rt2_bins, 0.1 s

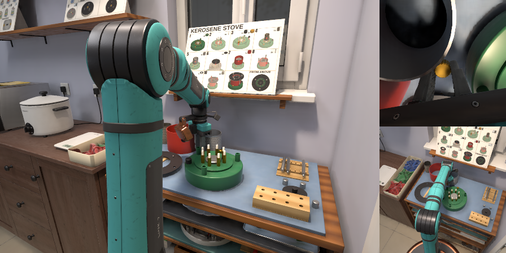R 621 262 64, 0 0 -100, -30 -95 0, 26. Camera -87 -268 449, 73 61 -31, 63 -78 -3

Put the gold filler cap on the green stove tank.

0 128 116 140 128 128 114 221
